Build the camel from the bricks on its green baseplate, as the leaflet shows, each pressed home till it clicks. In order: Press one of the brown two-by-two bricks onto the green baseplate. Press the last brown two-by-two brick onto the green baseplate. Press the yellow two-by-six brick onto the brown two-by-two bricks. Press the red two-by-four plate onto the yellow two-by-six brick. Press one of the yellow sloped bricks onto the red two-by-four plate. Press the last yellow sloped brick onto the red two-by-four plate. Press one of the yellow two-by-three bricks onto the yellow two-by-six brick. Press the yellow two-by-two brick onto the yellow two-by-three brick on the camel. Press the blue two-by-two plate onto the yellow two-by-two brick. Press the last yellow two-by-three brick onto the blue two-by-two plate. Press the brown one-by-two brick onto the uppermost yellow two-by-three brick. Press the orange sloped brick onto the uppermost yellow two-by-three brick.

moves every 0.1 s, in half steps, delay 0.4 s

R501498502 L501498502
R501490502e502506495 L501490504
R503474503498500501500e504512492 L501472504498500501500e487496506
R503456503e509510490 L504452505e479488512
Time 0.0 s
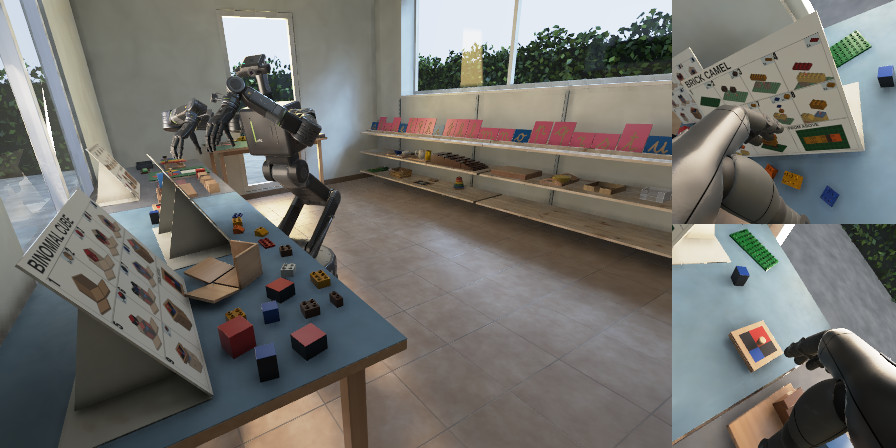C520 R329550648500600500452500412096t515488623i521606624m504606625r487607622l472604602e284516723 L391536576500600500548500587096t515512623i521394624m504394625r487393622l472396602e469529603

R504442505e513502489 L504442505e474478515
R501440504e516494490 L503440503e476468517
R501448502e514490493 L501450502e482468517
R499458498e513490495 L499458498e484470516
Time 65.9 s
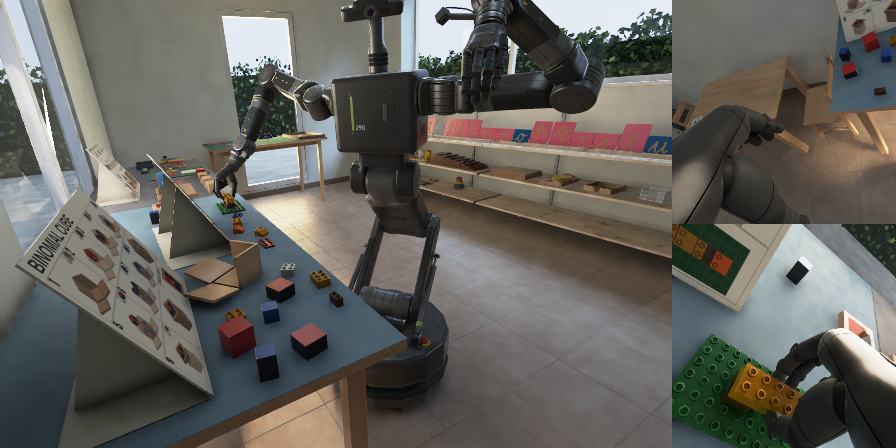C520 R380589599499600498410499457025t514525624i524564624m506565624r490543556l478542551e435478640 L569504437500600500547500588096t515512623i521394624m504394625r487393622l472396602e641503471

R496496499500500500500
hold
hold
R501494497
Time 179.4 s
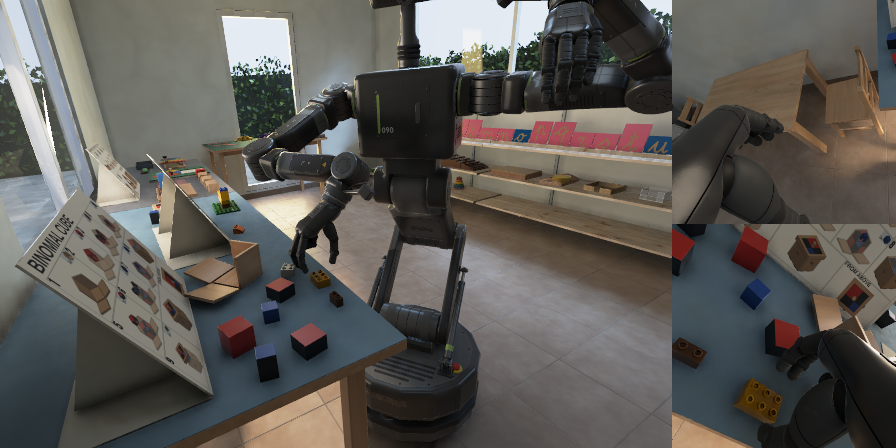C520 R483590429500600500410500456052t515513624i524579626m506581625r490541566l479539559e447538493 L587505402500600500546500589096t515512623i521394624m504394625r487393622l472396602e660502436

R499508504t500501500
hold
hold
R498498501
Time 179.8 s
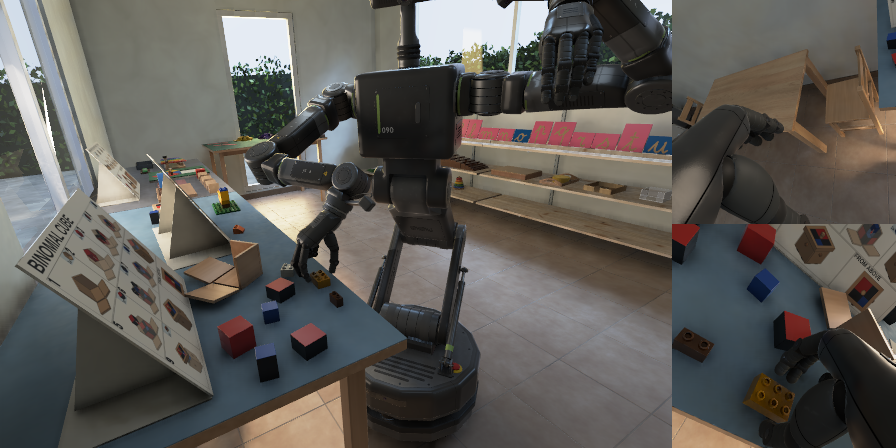C520 R484595429500600500410500456046t515516624i524576626m506577625r490541566l479539559e448540494 L587505402500600500546500589096t515512623i521394624m504394625r487393622l472396602e660502436

hold
Rt500502500i500497500m500498500
Rt500505500i500494500m500495500
Ri500494500m500495500
Rt500504500i500494500m500495500
Rt500504500i500494500m500495500
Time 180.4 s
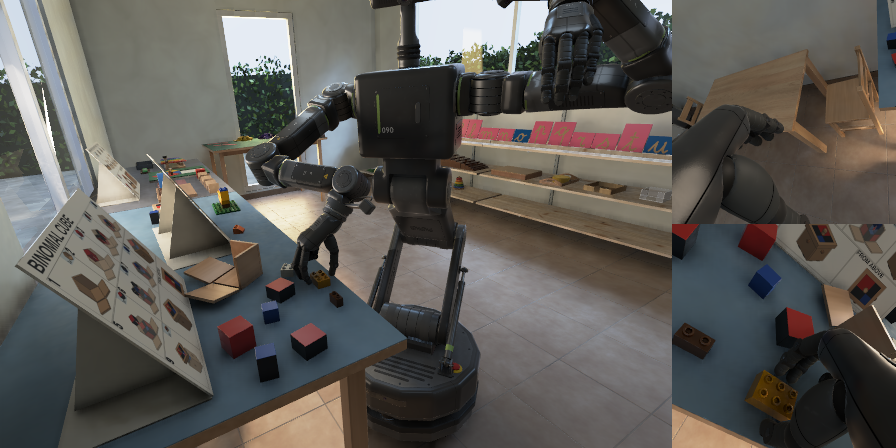C520 R483596429500600500410500456045t515516624i524577626m506577625r490541566l479539559e448541494 L587505402500600500546500589096t515512623i521394624m504394625r487393622l472396602e660502436

Rt500504500i500494500m500495500
Rt500504500i500494500m500495500
Rt500499500i500499500m500495500
Rt500505499i499496499m500498499
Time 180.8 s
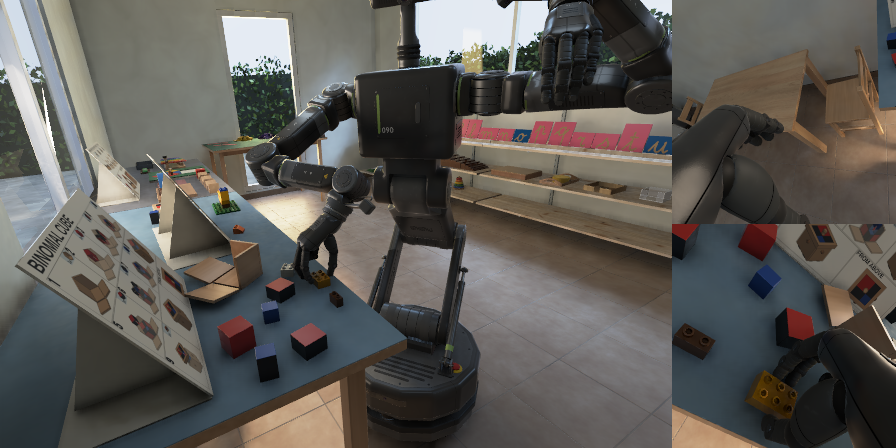C520 R483596429500600500410500456034t515521624i524569626m506571625r490541566l479539559e448541494 L587505402500600500546500589096t515512623i521394624m504394625r487393622l472396602e660502436

Rt502521495i498490497m500493497r500500498l500500498
Rt503535488i498483494m499487494r500500497
Rt504539484i498480492m499483492l501500497
Rt504537485r500500497
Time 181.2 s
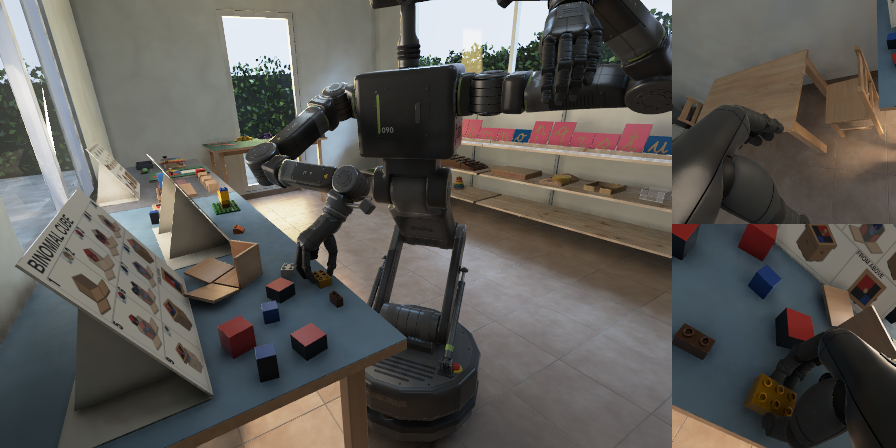C520 R483596429500600500410500456029t515521625i524566626m506566626r490541566l479539559e448541494 L587505402500600500546500589096t515512623i521394624m504394625r487393622l472396602e660502436

R501486502t505538484i496479492m500482492r500500497l501501498e496490495
R499472503l500500498e494482494
R487456513r500500497l500500498
R470450529
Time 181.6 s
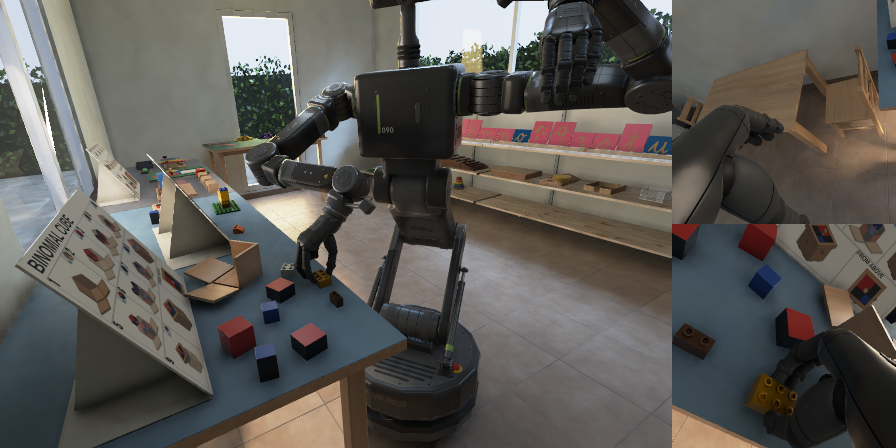C520 R483596429500600500410500456025t515525624i525565626m506566625r490541563l479539557e448541494 L587505402500600500546500589096t515512623i521394624m504394625r487393622l472396602e660502436

R443448555r499501497l500501498
R418452576
R405464592e418466602
R404478596r500501498l500501498e426464612
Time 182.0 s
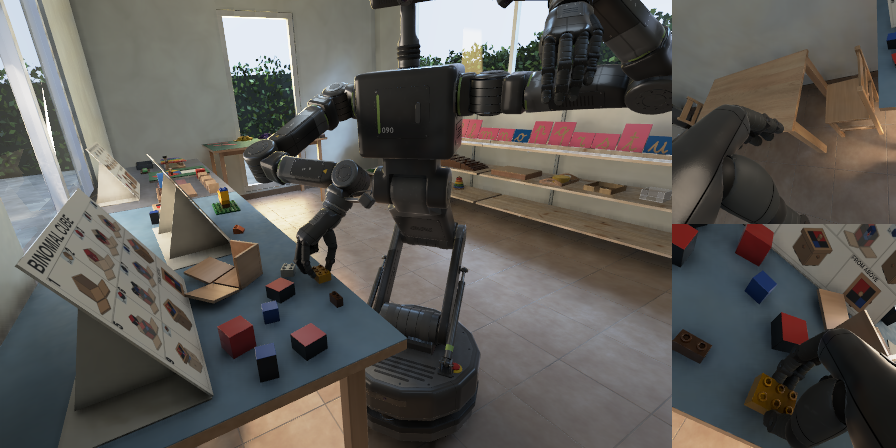C520 R482590430500600500410500456025t515525624i523565626m507566625r491540560l479539554e444537495 L587505402500600500546500589096t515512623i521394624m504394625r487393622l472396602e660502436

R404484596e434460624
R406482596e446458633
R405480600e457452641
R407484606e469448652
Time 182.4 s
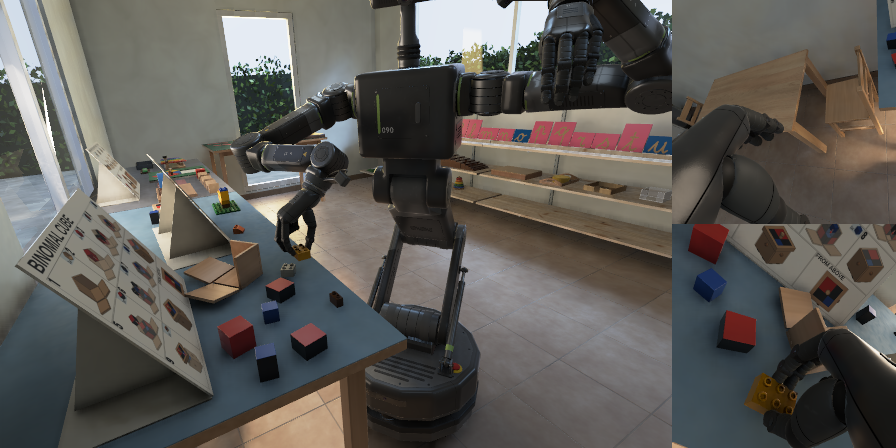C520 R467582445500600500410500456025t515525624i523565626m507566625r490541557l478541553e430531514 L587505402500600500546500589096t515512623i521394624m504394625r487393622l472396602e660503436

R408484609e486440657
R412484614502502499500
R417484615
R420484614
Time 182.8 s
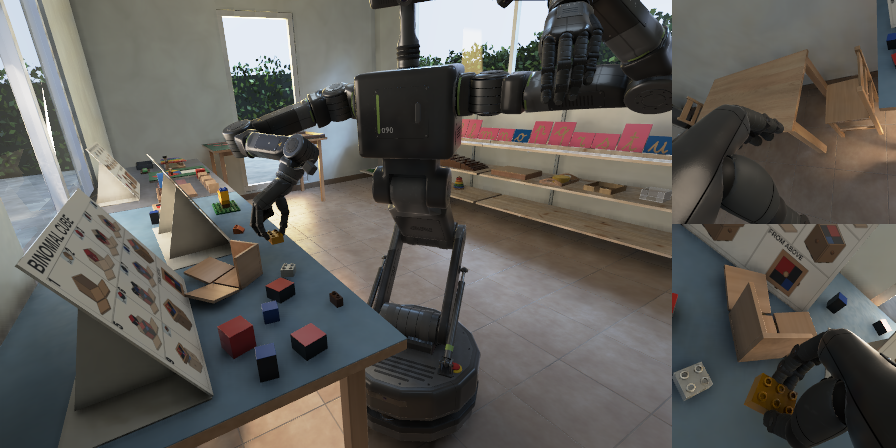C520 R449579464500600500410500456025t515525624i523565626m507566625r490542556l478541551e421522541 L587505402500600500546500589096t515512623i521394624m504394625r487393622l472396602e660503436

R420484614
R417486617
R418486619
R421486620e585426606
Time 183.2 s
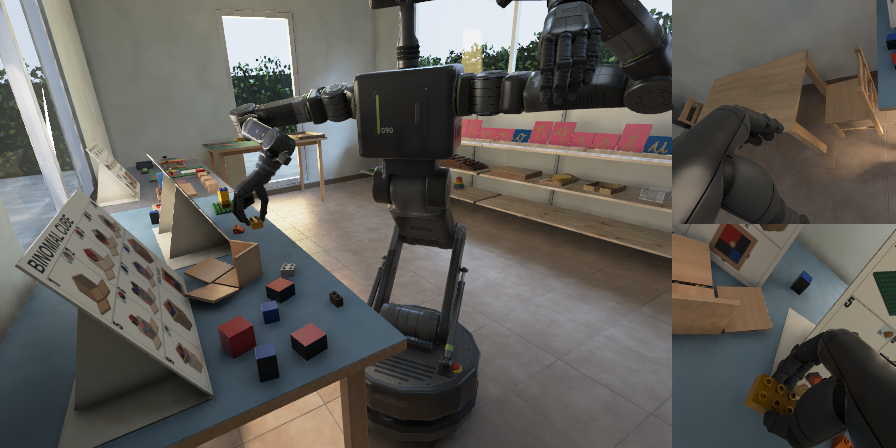C520 R432576487500600500410500457025t515525624i523565626m507566625r490542556l478541551e424508572 L587504402500600500546500589096t515512623i521394624m504394625r487393622l472396602e660503436

R425486621e588434590
R430486623498502501500
R434488624
R435490626
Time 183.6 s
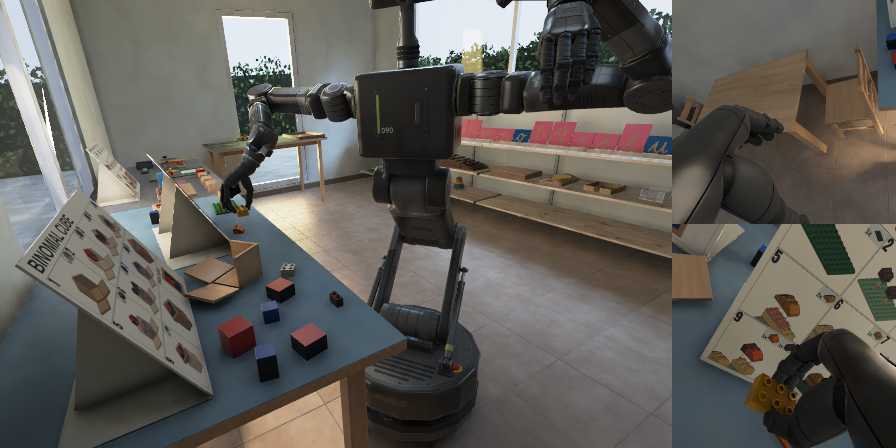C520 R417574510500600501410501457025t515525624i523565626m507566625r490542556l478541551e439492596 L587504403500600500546500589096t515512623i521394624m504394625r487393622l472396602e660503437

R434490624
R437486619
R446484607
R453484598
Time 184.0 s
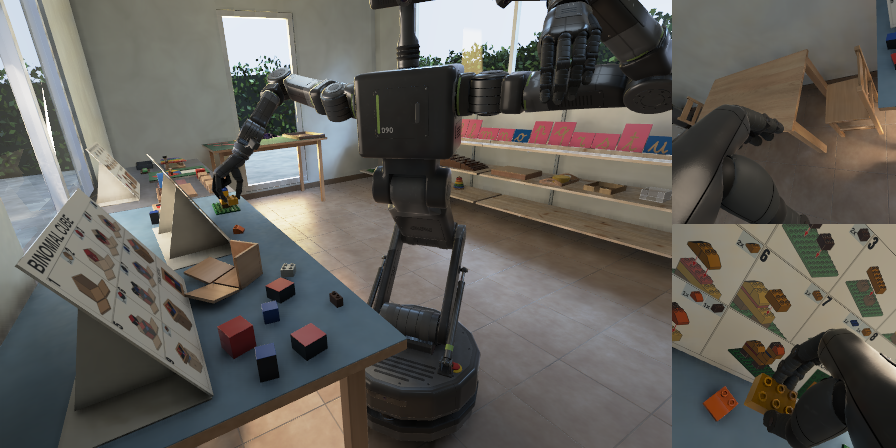C520 R404571534500600500410500457025t515525624i523565626m507566625r490542556l478541551e455480607 L587504403500600500546500589096t515512623i521394624m504394625r487393622l472396602e660503436

R458484595501502502500
R455482604e459430406
R455484615e450456409
R457492610e453490438
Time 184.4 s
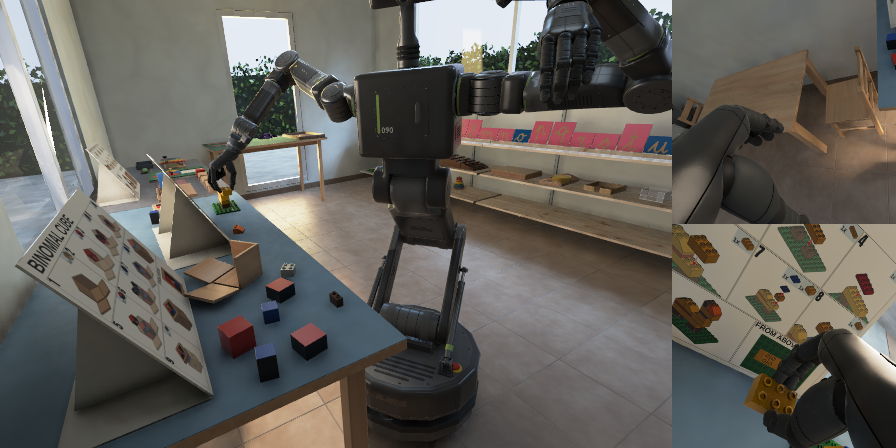C520 R393569557500600500409500457025t515525624i523565626m507566625r490542556l478541551e458465602 L587504403500600500546500589096t515512623i521394624m504394625r487393622l472396602e660503436

R468504587e468518479
R483518548e480526503
R494524519e487524511
R499518498e495516510
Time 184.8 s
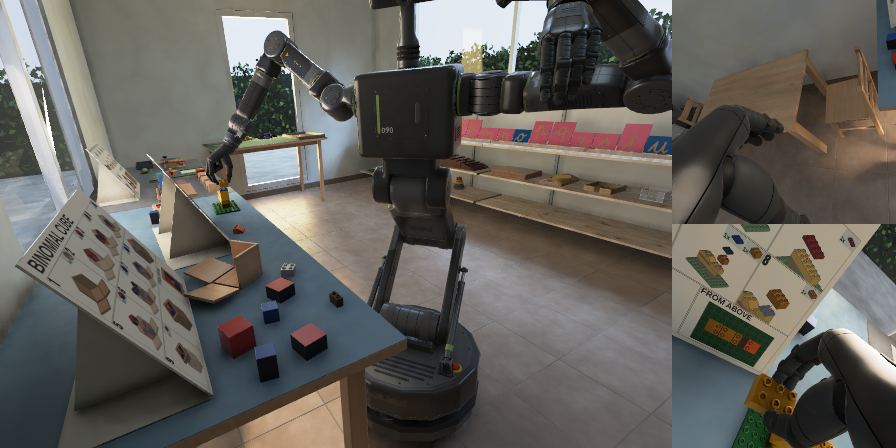C520 R384566579499600500409499458025t515525624i523565626m507566625r490542556l478541551e450456587 L587504402500600500546500589096t515512623i521394624m504394625r487393622l472396602e660503436

R500506494502500499500e499506504
hold
Ri498480493m498482492r500501500
hold
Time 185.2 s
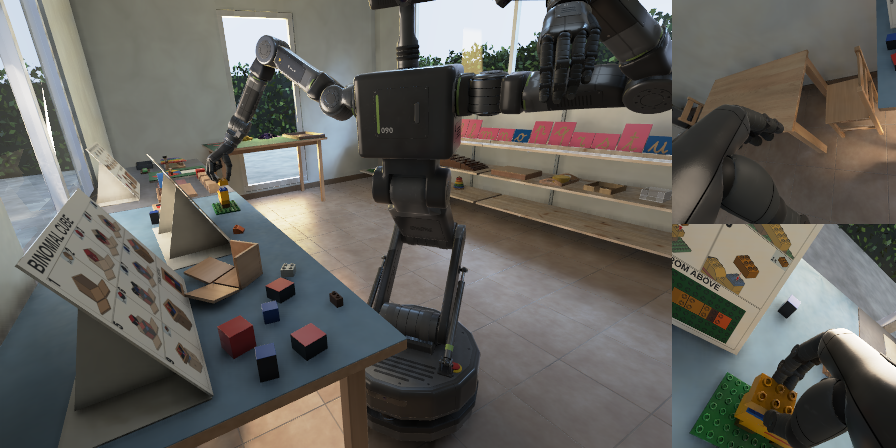C520 R381570588499600500409499458025t515525624i523565626m507566625r490542556l478541551e447460588 L587504403500600499546500589096t515512623i521394624m504394625r487393622l472396602e660503436

hold
hold
hold
R501498496
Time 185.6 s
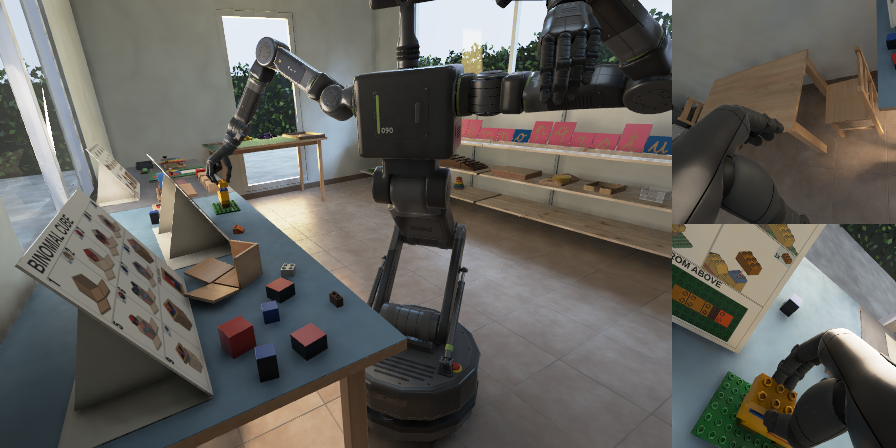C520 R381570587500600500409500458025t515525624i523565626m507566625r490542556l478541551e447460588 L587504403500600500546500589096t515512623i521394624m504394625r487393622l472396602e660503436

hold
hold
hold
R499498498497502499500
R497500499495504498500
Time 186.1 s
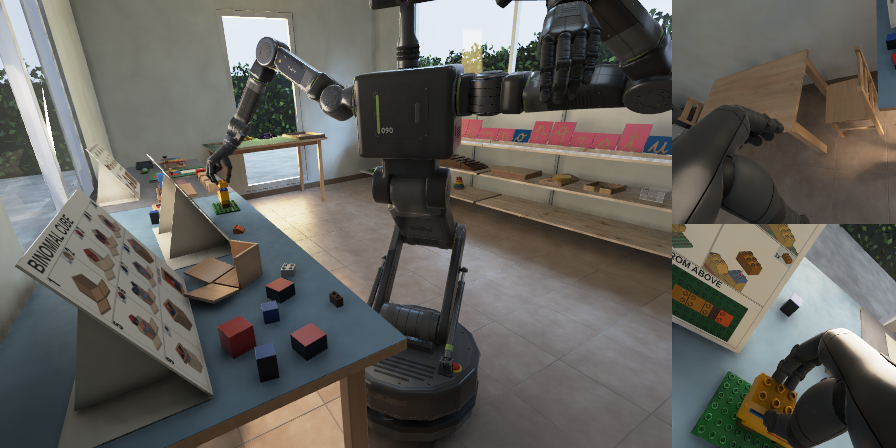C520 R381570587500600500409500458025t515525624i523565626m506566625r490543556l478541551e447460588 L587504403500600500546500589096t515512623i521394624m504394625r487393622l472396602e660503436

R497502499493504498500
R499504498
R499506498
R501508497
R499508498
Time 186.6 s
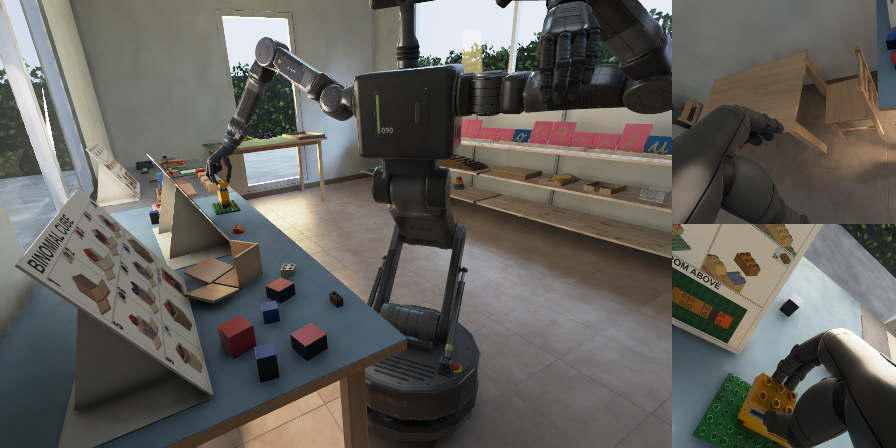C520 R381570587501600498408500460025t515525624i523565626m506566625r490543556l478541551e446461587 L587504403500600500546500589096t515512623i521394624m504394625r487393622l472396602e660503436

R501508497
R500508500
R500510500
R500512500
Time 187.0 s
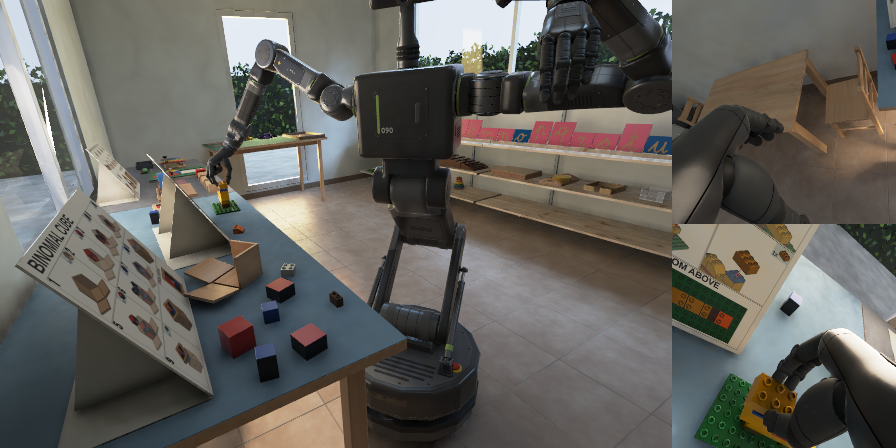C520 R381572587501600497408499460025t515525624i523565626m506566625r490543556l478541551e446463588 L587504403500600500546500589096t515512623i521394624m504394625r487393622l472396602e660503436

R500516500
R500520500
R498520501
R501520502
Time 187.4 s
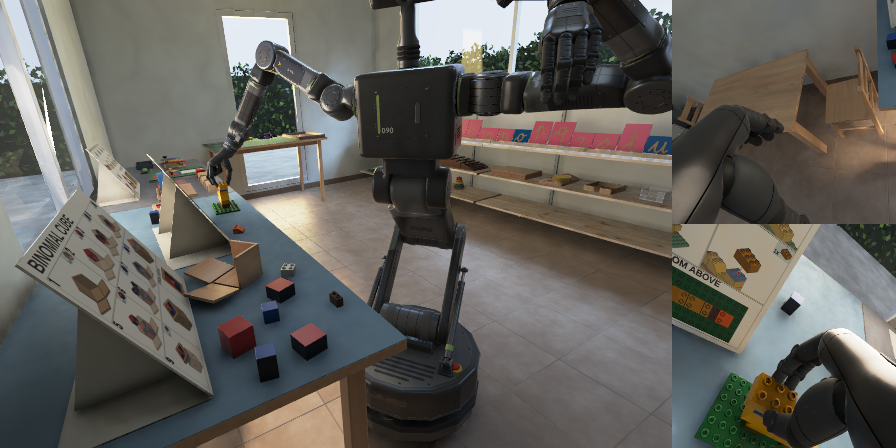C520 R381573587500600497408499460025t516525624i523565626m506566625r490543556l478541551e445463589 L587504402500600500546500589096t515512623i521394624m504394625r487393622l472396602e660503436

R499524503
R499526503
R496502499500500500500
hold
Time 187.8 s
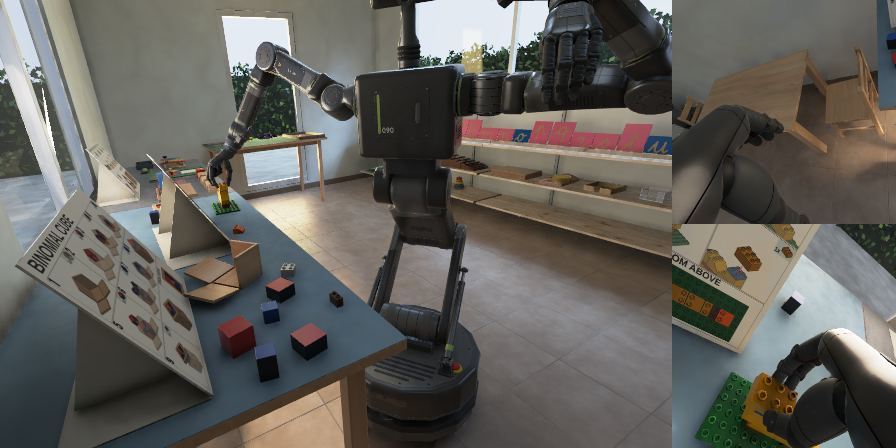C520 R381574587500600496408498460025t516526624i523565626m506566625r490543556l478541551e445464589 L588505402500600500546500589096t515512623i521394624m504394625r487393622l472396602e660503436

hold
hold
hold
R499498498i498478492
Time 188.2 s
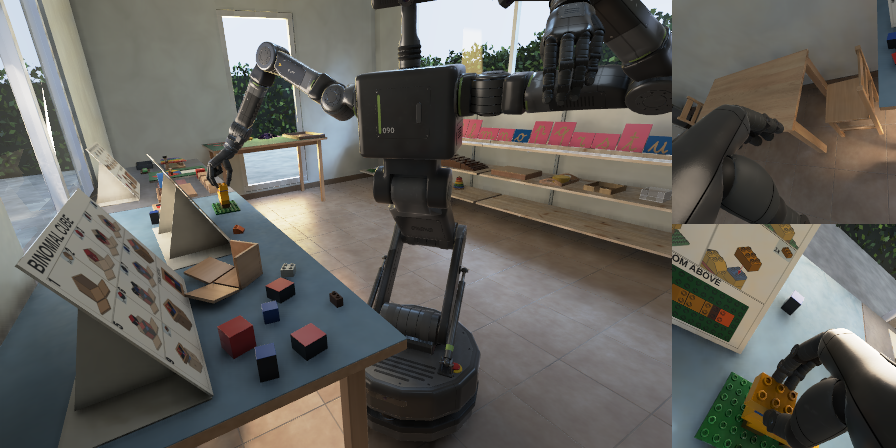C520 R381573587500600497408498460025t516525624i523565626m506566625r490543556l478541551e445464589 L587505403500600500546500589096t515512623i521394624m504394625r487393622l472396602e660503436

hold
hold
hold
hold
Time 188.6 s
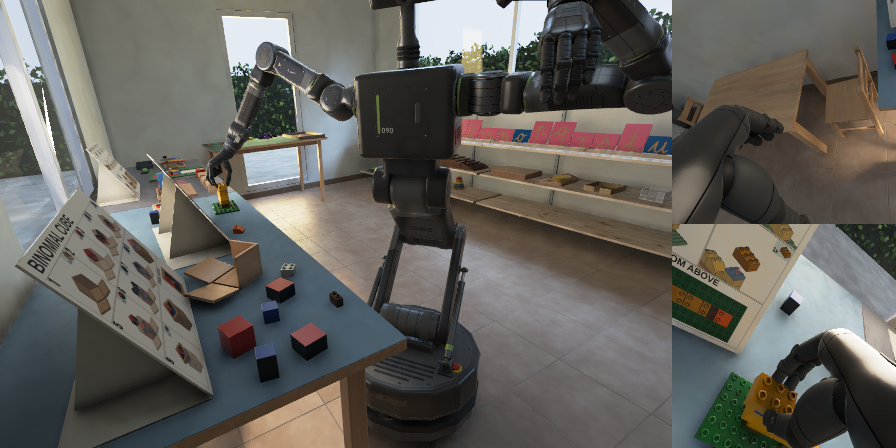C520 R380573587500600496408498460025t516525624i524565626m506566625r490543556l478541551e445464589 L587504403500600500546500589096t515512623i521394624m504394625r487393622l472396602e660503436

Rt501520495i497489497m499491497
Rt501500500i499500500m500499500
Rt500499500i500501500m500501500
Rt500499500i501502500m500501500
Rt500499500i501502500m500502500
Rt500498500i500502500m500503500
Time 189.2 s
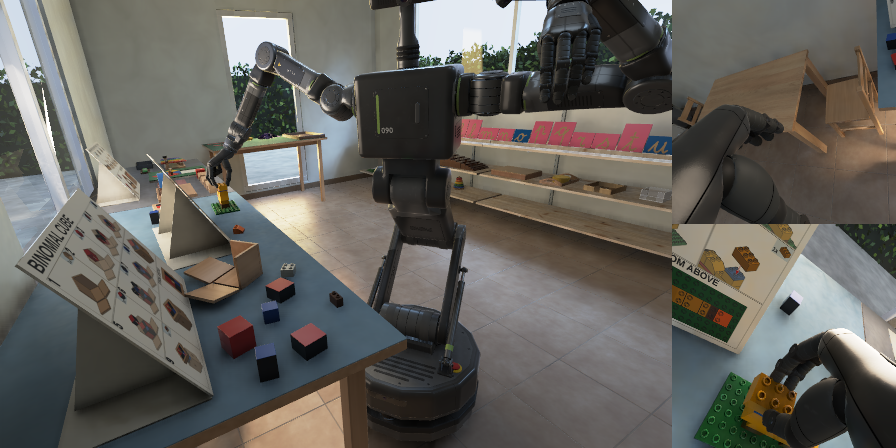C520 R380573587500600496408498460026t516525624i525565626m506566625r490543556l478541551e446464589 L587504403500600500546500589096t515512623i521394624m504394625r487393622l472396602e660503436

Rt500493499i500508499m500509499r500500503l500500502
Ri499508500m500508500r500499504l500499503
Rt499496500i499506500m500505500r500498507l501498506
Rt499500501
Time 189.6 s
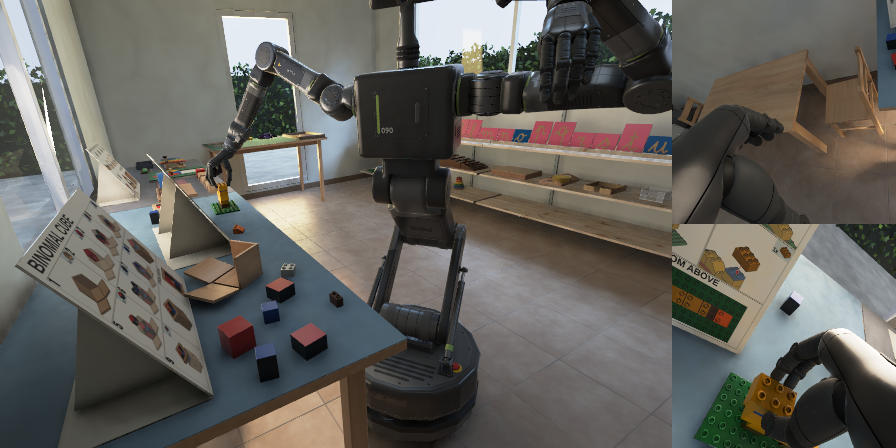C520 R380573587500600496408498460032t516522625i525568626m506569625r490543556l478541551e446464589 L587504403500600500546500589096t515512623i521394624m504394625r487393622l472396602e660503436

R499492498r500500503l500500503
R499480498t500501500r500500502l500500502
R499466498r500500502l500500502
R499452496
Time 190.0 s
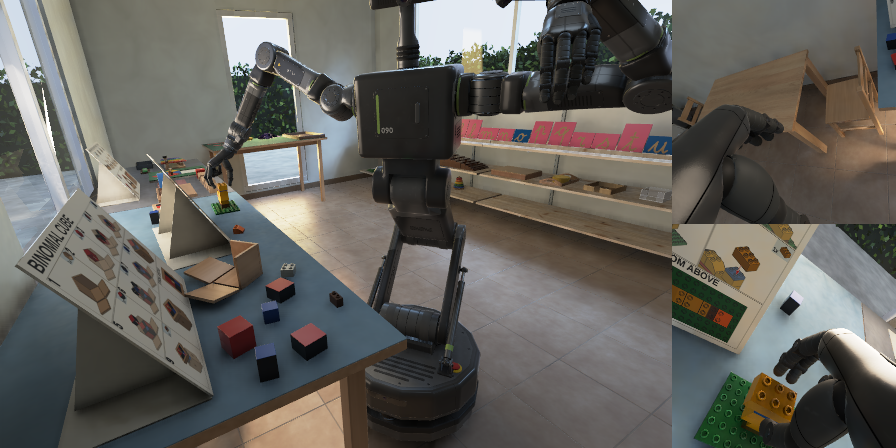C520 R380573587500600496408498460045t515516624i524576626m507576625r490541563l479539556e446464589 L587504403500600500546500589096t515512623i521394624m504394625r487393622l472396602e660503436

R505452477r500499501
R515462446r500499501
R531480411
R545494385500498500500
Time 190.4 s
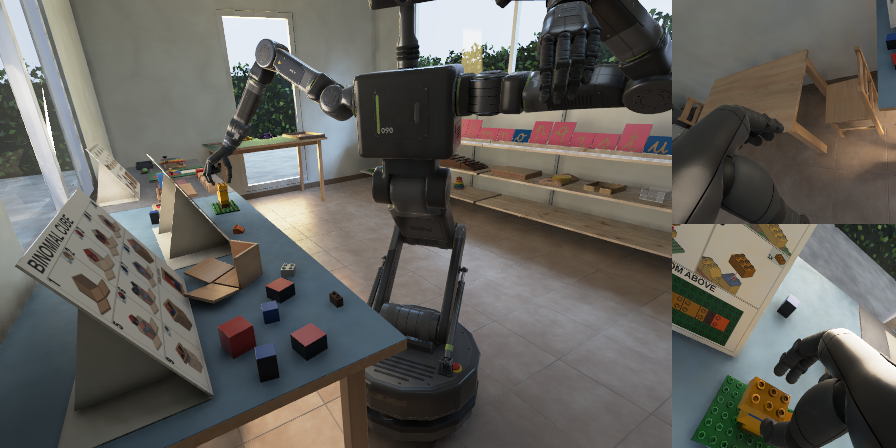C520 R380568587500600496408498460044t515517624i524576626m507576625r490541565l478539559e447460587 L587504403500600500546500589096t515512623i521394624m504394625r487393622l472396602e660503436

R551502377
R551506383502498499500
R549508388501498497500e533572590
R550512386e508584567
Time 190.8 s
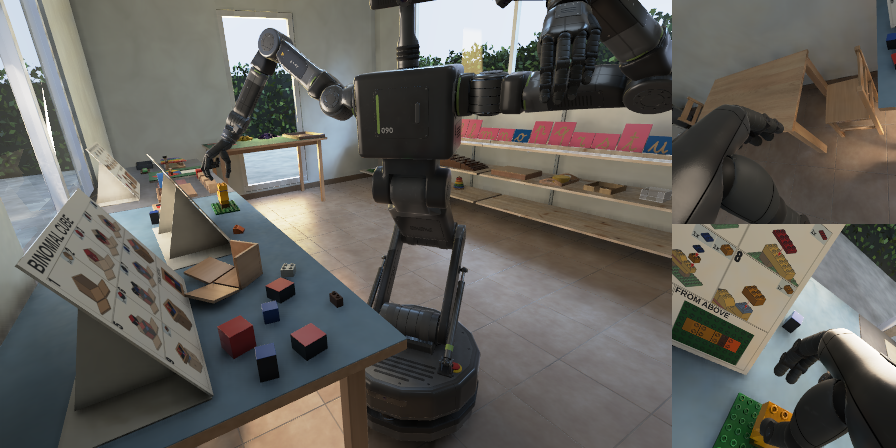C520 R385563573500600497408498460044t515517624i524576626m507576625r490540566l478539559e452454587 L587504403500600500546500589096t515512623i521394624m504394625r487393622l472396602e660503436

R552514379502498499500
R553512370
R555512371501498502500
R559508374
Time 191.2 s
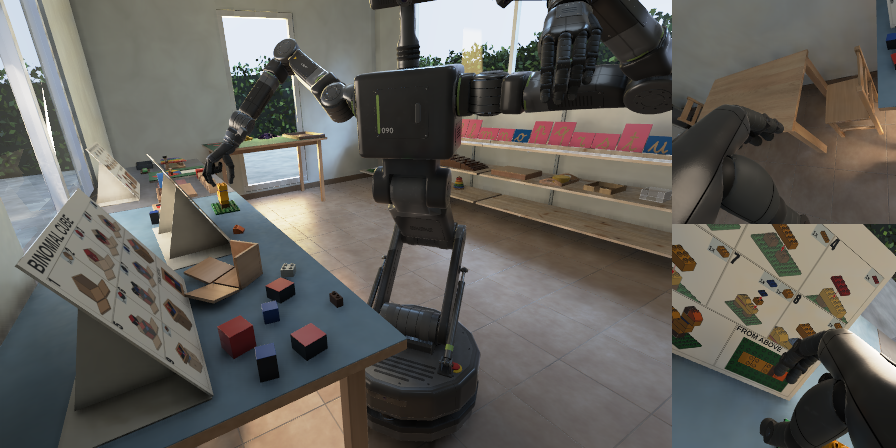C520 R395565551501600497409499459044t515517624i524576626m507576625r490540566l478539559e459466603 L587504403500600500546500589096t515512623i521394624m504394625r487393622l472396602e660503436

R562506377500498500500
R566506378
R570510377502498499500
R571510379
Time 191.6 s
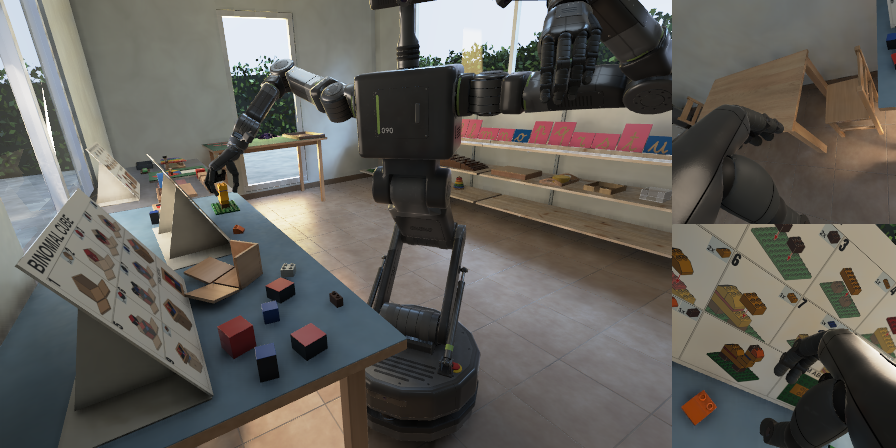C520 R405568526500600498409499458044t515517624i524576626m507576625r490540566l478539559e449481603 L587504403500600500546500589096t515512623i521394624m504394625r487393622l472396602e660503436

R571508381502498499500
R571508381
R572510382500498500500
R573512386
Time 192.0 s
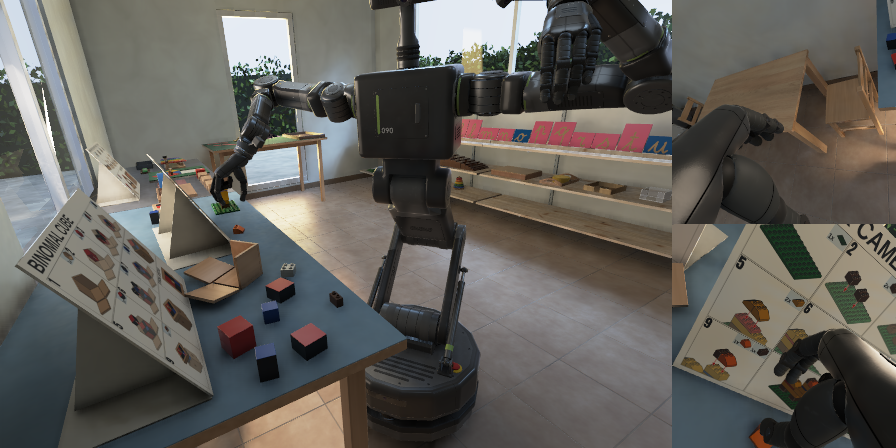C520 R418569502500600498410499457044t515517624i524576626m507576625r490540566l478539559e433495589 L587504403500600500546500589096t515512623i521394624m504394625r487393622l472396602e660503436

R580512388502498499500e477582347
R583510389e493570344
R585510389501498502500e510562342
R583510391501498502500e525556350
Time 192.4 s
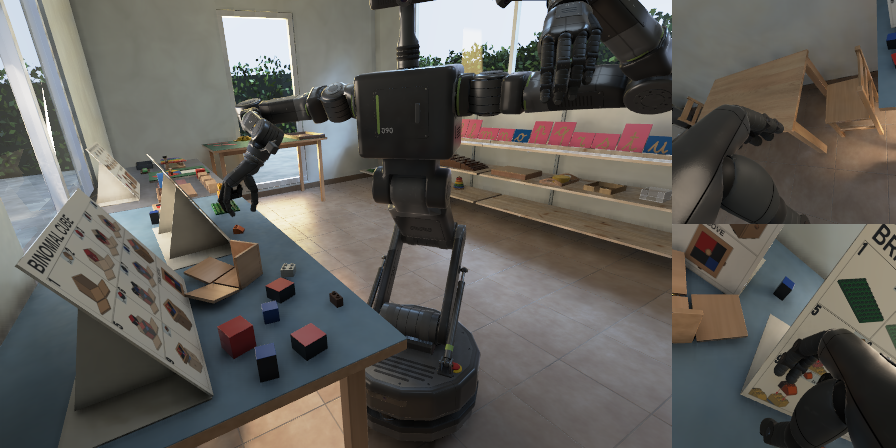C520 R431571480500600498410499456044t515517624i524576626m507576625r490540566l478539559e422514564 L587504402500600500546500589096t515512623i521394624m504394625r487393622l472396602e660503436

R585508395e538546356
R585508397500498500500e546538364
R583510398500496500500e556530373
R582512398e564524383
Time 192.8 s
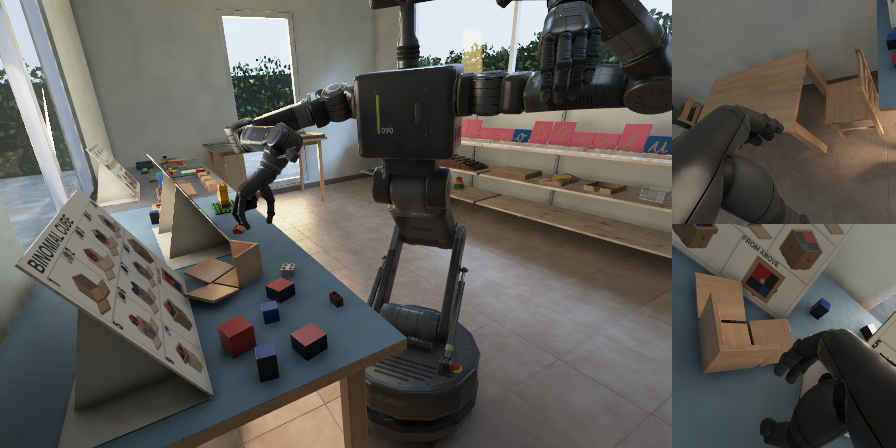C520 R447573458500600499411499455044t515517624i524576626m507576625r490540566l478539559e423527534 L587505402500600500546500589096t515512623i521394624m504394625r487393622l472396602e660503436

R583508398e571516387
R588508400e581512392
R592512403500498500500e588508398
R594516404e595504406
